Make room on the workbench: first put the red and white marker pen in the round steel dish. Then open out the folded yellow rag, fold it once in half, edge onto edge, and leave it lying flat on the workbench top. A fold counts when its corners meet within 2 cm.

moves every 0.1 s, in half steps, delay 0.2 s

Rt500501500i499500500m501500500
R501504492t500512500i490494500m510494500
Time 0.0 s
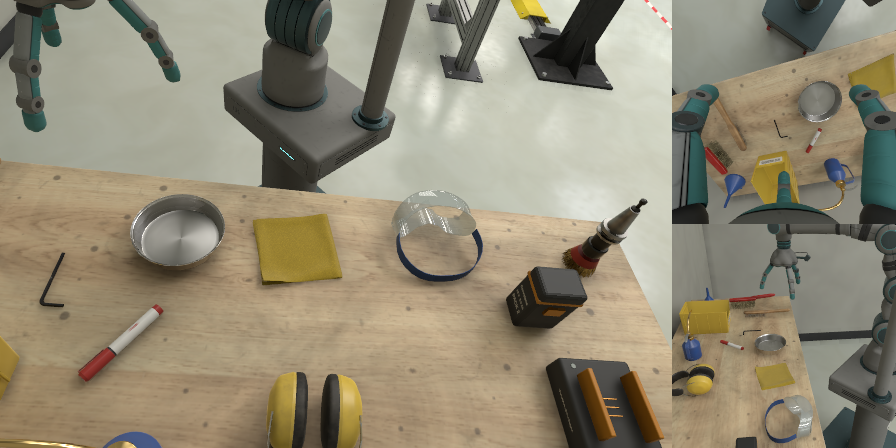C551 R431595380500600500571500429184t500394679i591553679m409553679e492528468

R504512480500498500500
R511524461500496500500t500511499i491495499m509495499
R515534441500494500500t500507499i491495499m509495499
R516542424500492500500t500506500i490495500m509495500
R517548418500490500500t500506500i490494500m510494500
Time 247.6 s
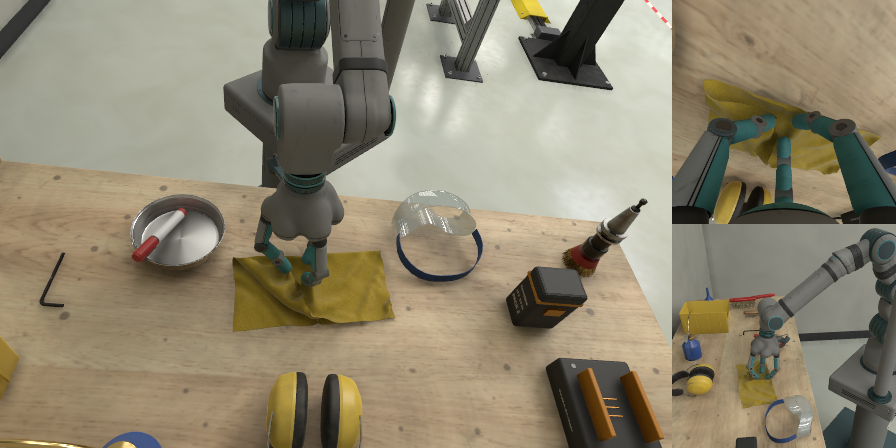C551 R509658350506599486600494500029t500476679i521512679m478512679e503533453

R500500500t500498501
R500498502
Rt500497501
hold
hold
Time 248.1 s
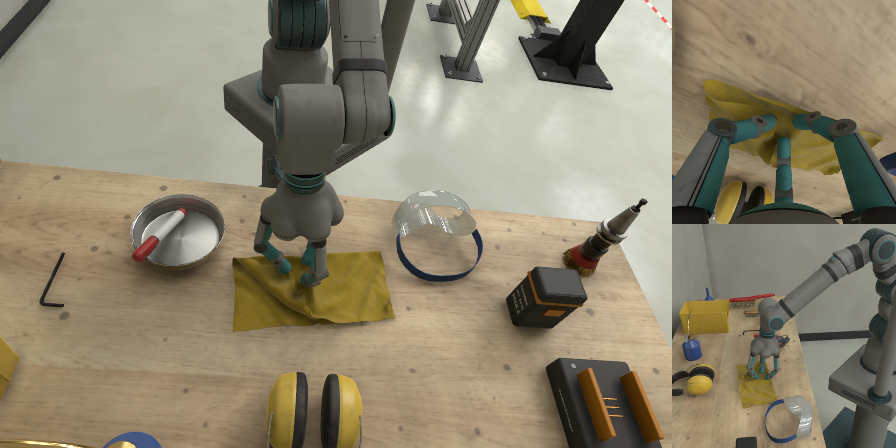C551 R509658350506599485600494500029t500476679i521512679m478512679e503533453

Rt500498501
Rt500495501i503501500m498501500
R500502498500496500500
R500502496502490500500t500492501i504502500m496503500
R500502494502488500500t500493501i503502500m497502500
R499502492500490500500t500491501i504503500m496503500
R501502492500490500500t500492501m497502500
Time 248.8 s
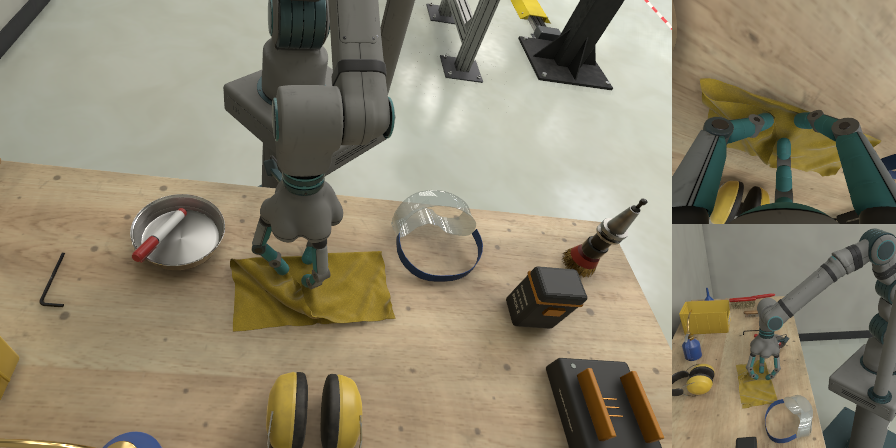C551 R509658350507599486600494506038t500470679i525514679m475514679e504534452

R501502492500490500500t500490501i505503500m495503500
R499502492500490500500
R500502494500492498500t500490501i505503500m495503500
R500502494500492498500
R500502494500492500500t500491500i507504500m495502500
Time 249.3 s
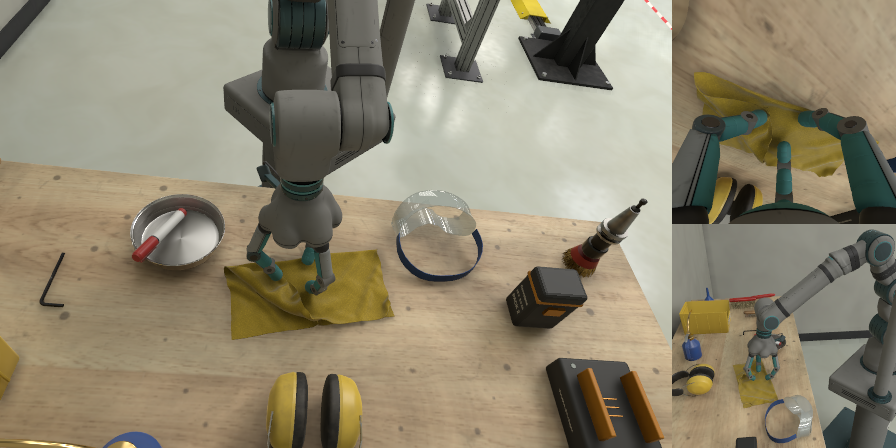C551 R509658348508599487599494515055t500460679i530517678m469518679e504534450

R501502492500494500500t500494500i506504501
R501502492500494500500t500493500i509505501m495503500
R499502492500494500500t500496500m497502500
R499502492t500495500i510506501m495503500
R500502494500496498500i509505501
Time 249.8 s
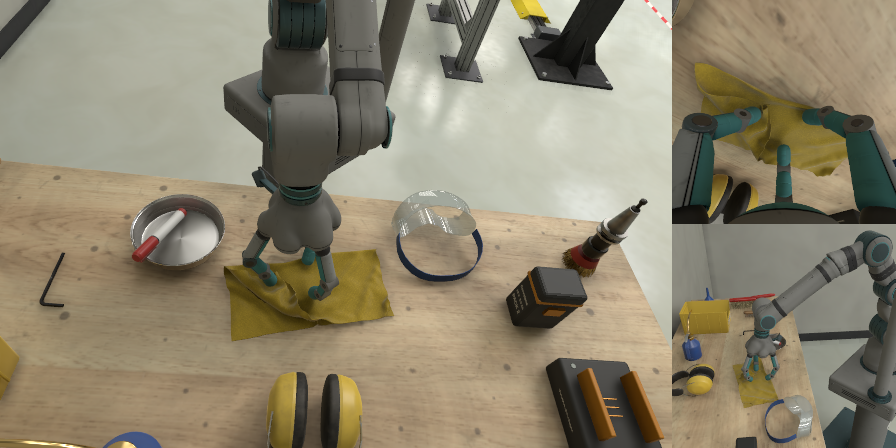C551 R509658346508599488598494521069t500452679i536521678m464521679e504535448

R500502494498494498500t500495500i511506501m495503500
R502504494498496500500i509505501
R502504494500496500500t500495501i511506501m495503500
R500504494500496500500t500500501m497502500
R500502496t500498500i511507501m496503500
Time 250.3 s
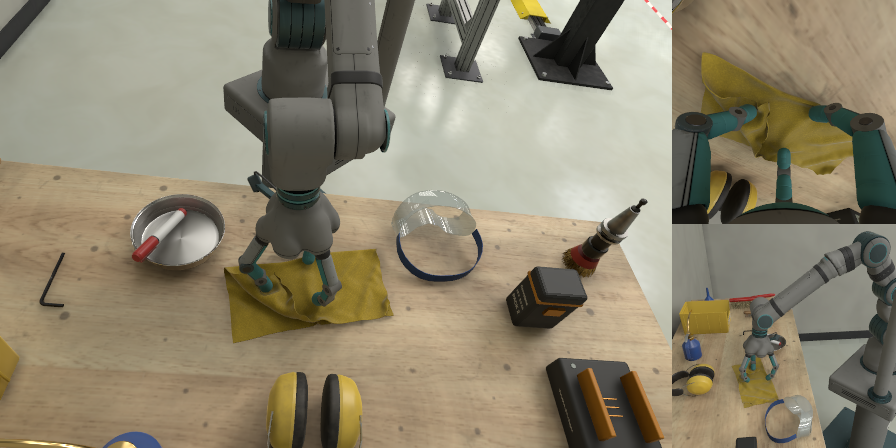C551 R509658344509599488597494525083t500446679i544525678m458524679e504536446

R500502496500496500500m497502500
R502504494t500495500i511506501m495503500
R500504494498498500500t500498500
R500504494498498500500t500496500i509505501m495503500
R500504494498496500500t500498500
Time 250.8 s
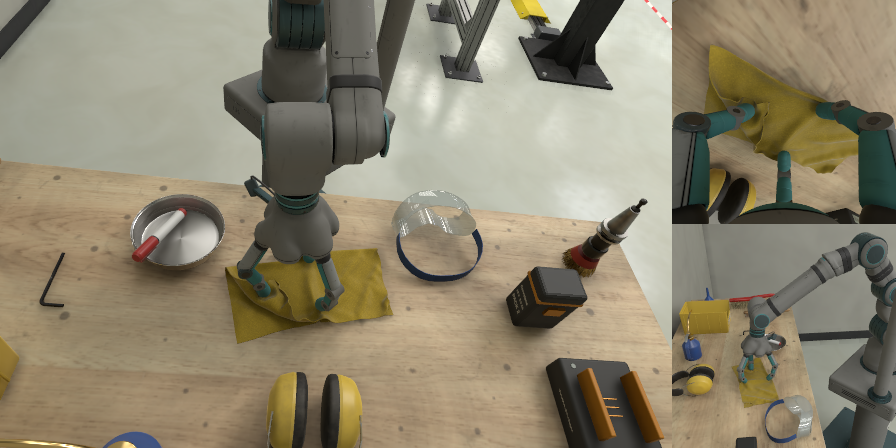C551 R509657342510599488596494527096t500442679i553531678m452528679e504536444

R502502496t500495500i509504501m495503500
R502504496500498500500t500497500
R500504494i506502500
R500504496498498500500i503501500
Rt500501500i504501500m501499500
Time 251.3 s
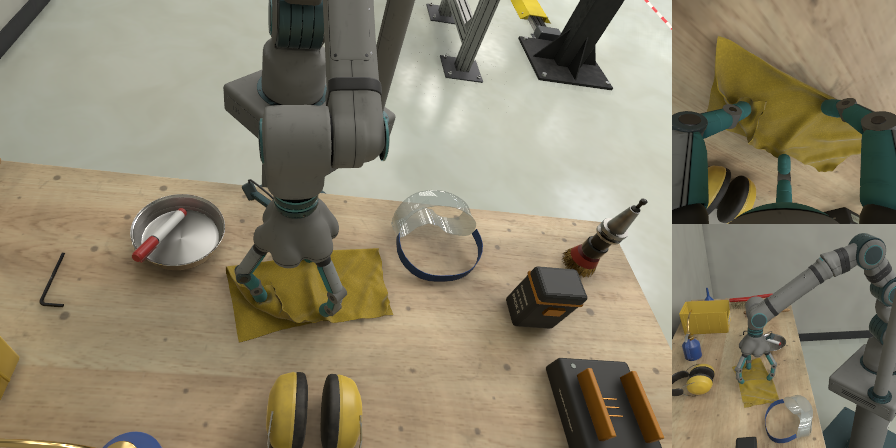C551 R509657340510599489595493529109t500438679i559535679m447531679e504537442

Rt500504499i495497500m505497499
Rt500508499i490494500m510494499
Rt500509499i487492499m512493498
Ri490494499m507496499
Rt500505500i494496500m504498500
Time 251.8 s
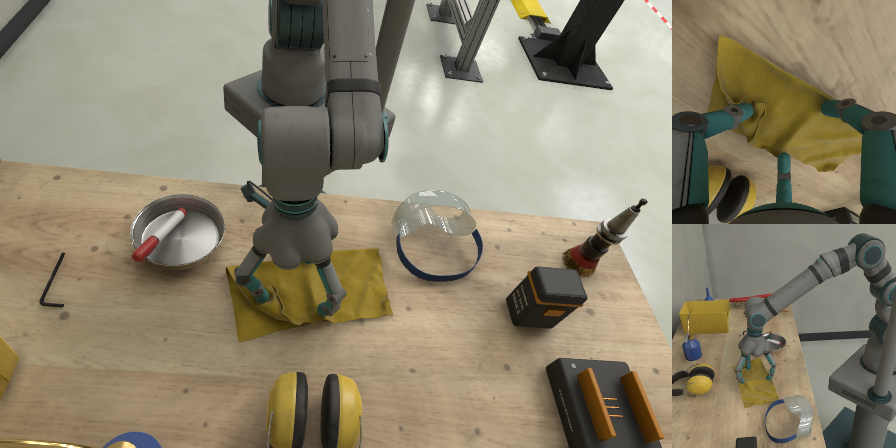C551 R509657340511599489595493530093t500445678i553531678m455526678e504537443

Rt500504500m501499501
hold
hold
hold
Rt500500501
R500500498498498502500t500495501i503501501m496503501
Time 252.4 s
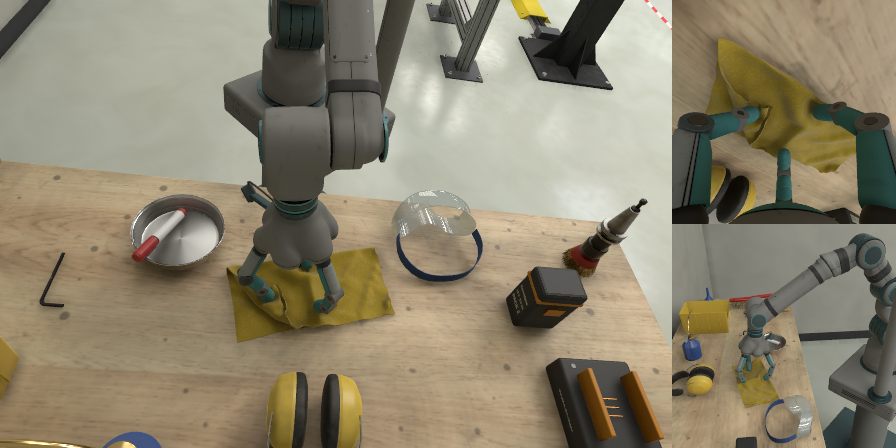C551 R509658340510599488595493530082t500451678i547528678m458524678e504537443

R500500494498496502500t500492501i504502501m492505501
R502500494t500483501i511506501m484509501
R502502494498498500500t500492500i504502500m492504500
R502502494498496500500t500487500i512506500m488507500
R500502494t500495499m495503499
R500502494500498500500t500491500i514507500m492505500
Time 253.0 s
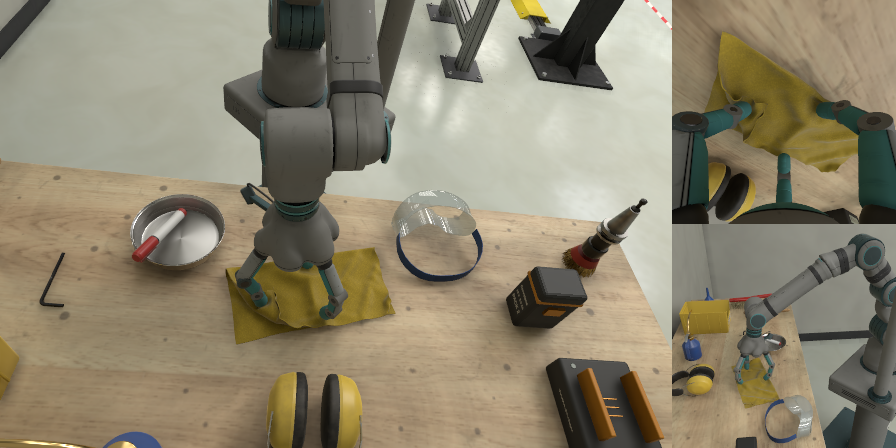C551 R509657339510599488594495533104t500437679i553531678m446531679e504537442

R500502496500498500500i513506500m495503500
R502502496500498500500t500493500i514507500m494504500
R502502496498498500500t500493500i513507500m494504500
R500504494498498500500m495503500
R500504494500498500500t500494500i509505499m495503500
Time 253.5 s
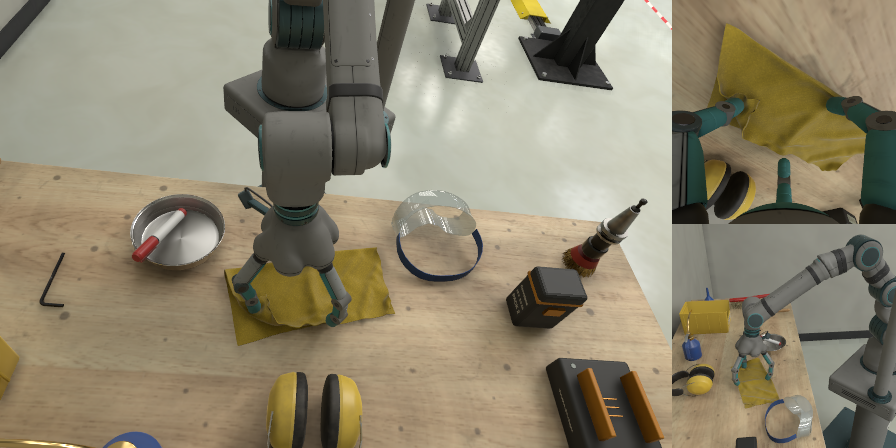C551 R509657337510599488593494535133t500425679i569540678m436537679e504538440

R500504496500498500500
R502502496498496500500t500495500i507503499m495502500
R502502496i505502500m496502500
R502502494t500495500i506502500m495503500
R500502494498498500500i504501501
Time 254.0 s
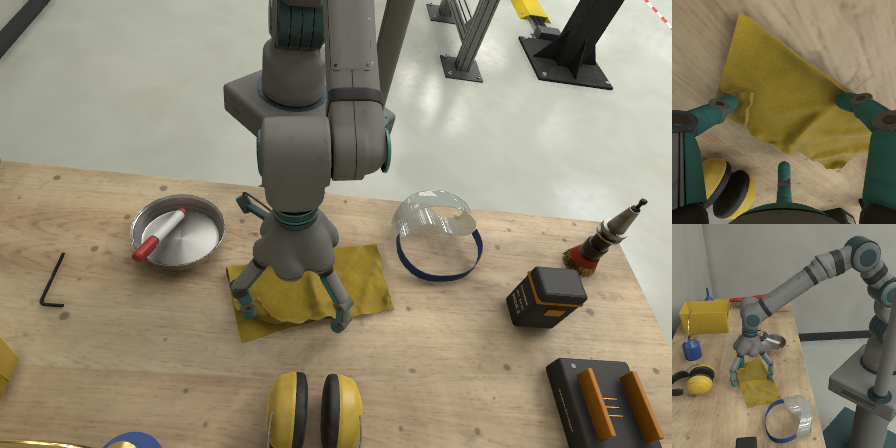C551 R509657335511599489593494538148t500418679i577544678m430540679e504539439

R500502496t500495500i504502501m496503500
R500502496
R502502494498498500500t500495500i503501500m495502500
R502502494
R500502494498498500500t500495500i503501500m495502500
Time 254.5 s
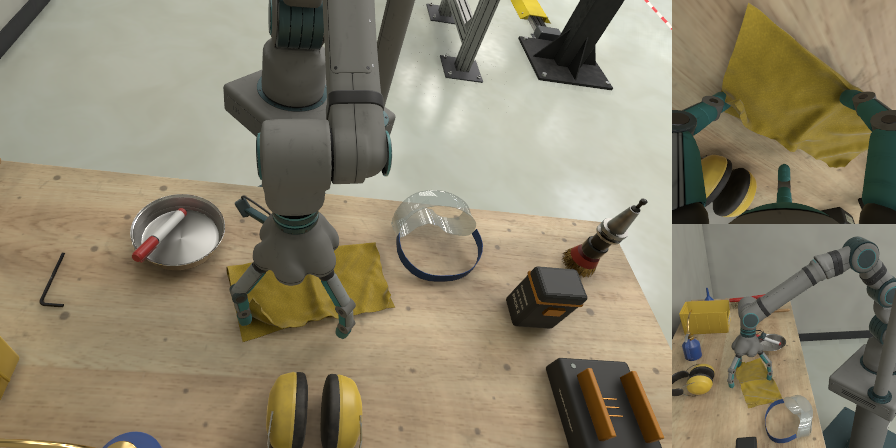C551 R510657334511599489592494539161t500412679i582547679m424544679e504540437

R500502494
R502500494t500495500i503501501m496503500
R502500494498498500500
R500500494t500495500i503501501m496503500
R500502494
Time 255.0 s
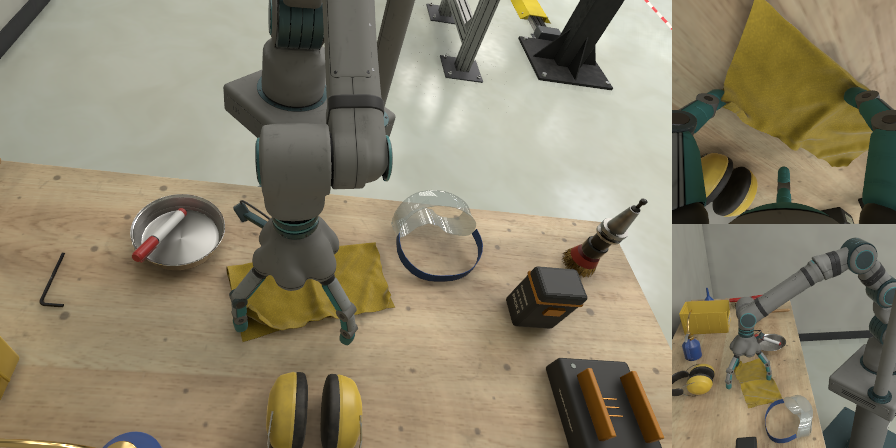C551 R510657332511599489591494540173t500405679i586549678m418547679e505540436

R500500494i501500500
Ri499499500
R500502500i497499500
hold
Rt500502500i496498501m502499500
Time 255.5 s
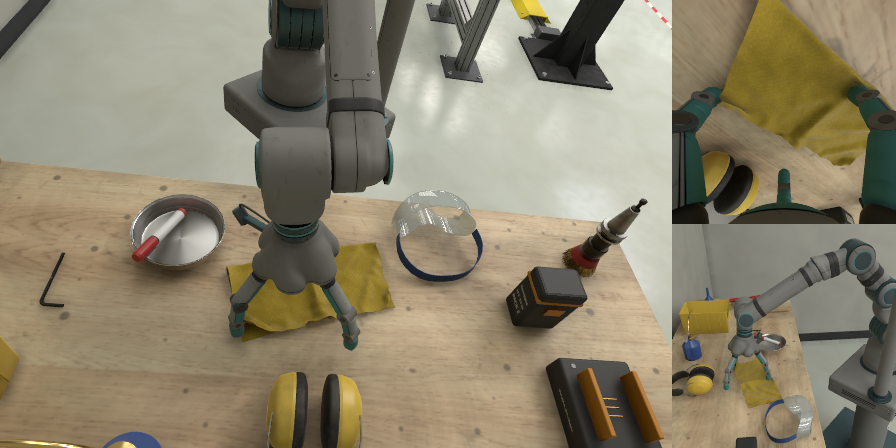C551 R510657331511599489591494541181t500401679i589551678m415549679e505541435

Rt500506501i492496503m506496502
Rt500508502i489494504m510494503
Rt500506501i491494503m507496502
Rt500502500i495496502m502499500
Rt500498499i498498501m498501499
Ri499499500
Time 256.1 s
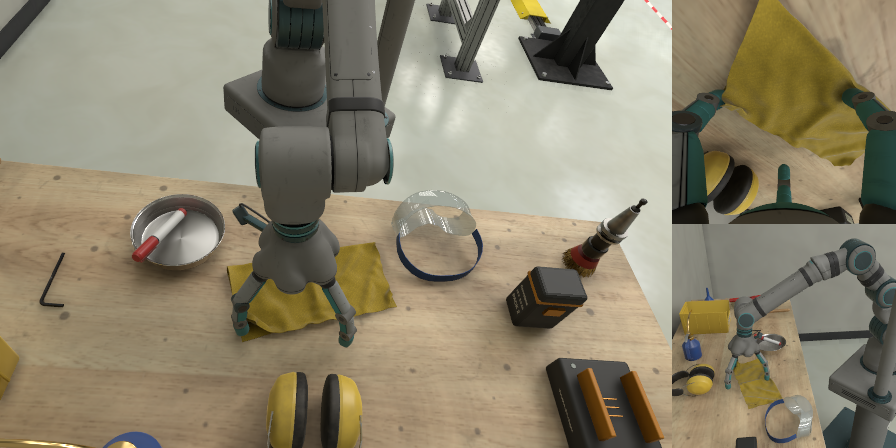C551 R510656331511599490591494541167t500407680i583548680m422545681e505541435

Rt500499499m498501499
R500502500
R500496500500500500500i499499500m499501499
R498488498
R493480491498498500500
R486476481t500494500i503502499m494503499
R486472479498500500500
